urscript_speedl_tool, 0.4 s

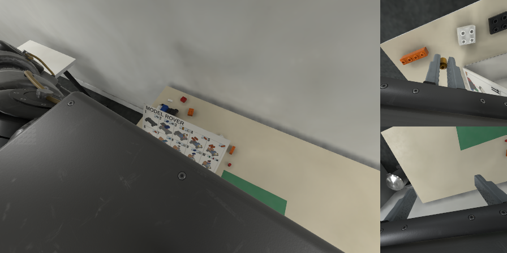R 568 282 -57, 0 100 0, -85 0 53, 110. L -347 770 291, 1 100 0, 87 0 48, 14. Base. Head 32 62. Camera 832, 0 88 47, 100 0 0

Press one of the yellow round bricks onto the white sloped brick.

speedl(in_tool([0.000, 0.000, 0.000, 0.00, 0.00, 0.00]), a=5) # right
rq_move(0) # right
speedl(in_tool([0.193, 0.138, -0.039, 0.00, 0.02, -1.74]), a=5) # left
rq_move(254) # left
set_base([0.000, 0.000, 0.000])
set_head([0.00, 0.00])
